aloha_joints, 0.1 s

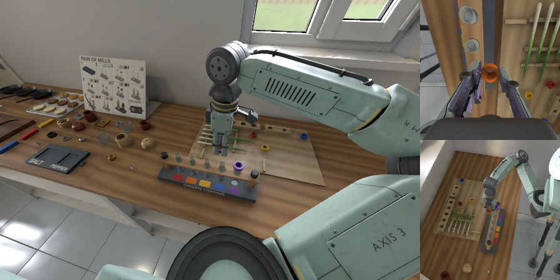R joints 60 113 -62 125 124 -97 -17, 547 63 159, 0 -1 -100, 100 0 0, 30. Torso joints 618. Base. Camera 235 20 500, 68 18 -71, 25 -97 0
[1.049, 1.967, -1.090, 2.188, 2.167, -1.700, -0.299, 0.25, 0.618, 0.000, 0.000, 0.000]

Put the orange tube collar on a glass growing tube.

[0.900, 1.989, -1.062, 2.180, 2.205, -1.703, -0.141, 0.21, 0.618, 0.000, 0.000, 0.000]
